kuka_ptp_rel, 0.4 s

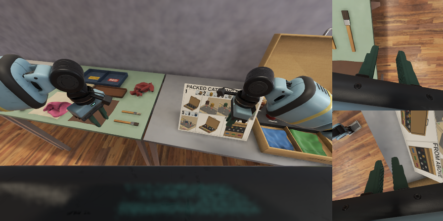R joints 70 56 -58 120 80 -104 -12, 381 -280 1034, 0 -1 -100, 94 -35 1, 16. L joints 110 60 -102 123 94 -86 -53, 368 270 1062, 0 1 -100, -91 41 0, 33. Torso joints 515. Base. Head 0 49. Camera 94 0 1437, 66 0 -75, 0 -100 0

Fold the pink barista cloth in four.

R: PTP_REL {A1 0.03, A2 -0.06, A3 -0.01, A4 0.04, A5 0.00, A6 -0.06, A7 0.10}
L: PTP_REL {A1 0.00, A2 0.10, A3 -0.01, A4 0.03, A5 -0.01, A6 0.02, A7 -0.07}
SET_base({forward 7.0, left 51.1, turn_left -0.01})
